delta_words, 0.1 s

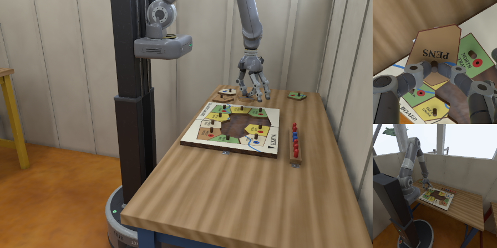R 295 421 1383, 1 100 -1, 63 -1 -77, 7, tips 0 -17 175, 30 94 176, 0 13 178, -30 95 176. Base. Camera 517, 0 39 92, 100 -1 0

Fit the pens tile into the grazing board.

R left 6 near 18 ccw 8 close 7t500510496i500500500m500483493r500500500
